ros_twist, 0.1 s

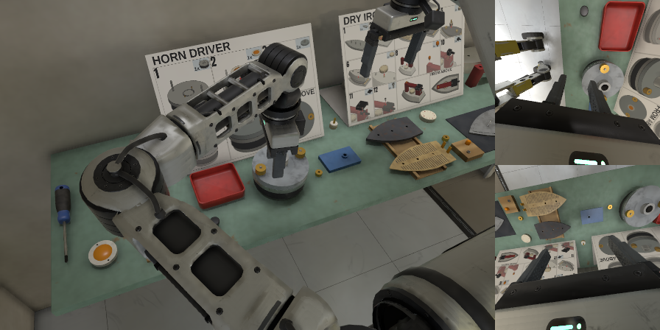R 506 -229 272, 0 0 -100, 0 100 0, 110. L 433 79 177, 0 0 -100, 96 -28 -1, 42. Base. Camera 37 322 677, 61 -28 -74, -43 -90 -1

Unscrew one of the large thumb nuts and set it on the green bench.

right_twist: {linear: {x: 0.000, y: 0.000, z: 0.000}, angular: {x: 0.00, y: 0.00, z: 0.00}}
right_gripper: {position: 0.110}
left_twist: {linear: {x: 0.079, y: -0.110, z: -0.054}, angular: {x: -0.02, y: 0.00, z: -2.07}}
left_gripper: {position: 0.042}
cmd_vel: {linear: {x: 0.000, y: 0.000}, angular: {z: 0.00}}
